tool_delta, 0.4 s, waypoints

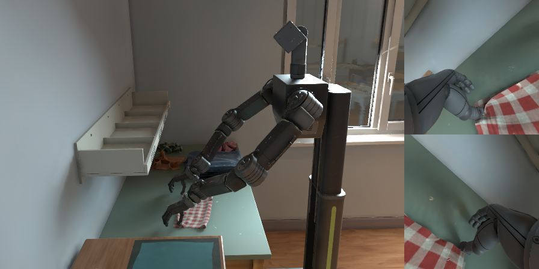R -151 846 1661, -20 98 3, -97 -20 13, 40, tips 13 13 104, 17 66 105, 4 65 105, -10 66 103, -23 68 92. L -149 846 1366, -19 98 -3, 97 20 14, 40, tips 13 -13 104, 18 -66 106, 3 -65 105, -11 -66 102, -23 -68 92. Base. Camera 867, -1 31 95, 100 2 0

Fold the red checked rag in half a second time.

R498514472502500500499t500500500i500500500m500500500r500500500l501499500 L499486474498500500499t499500500i500500500m500499500r500500500l500500500 B500500500
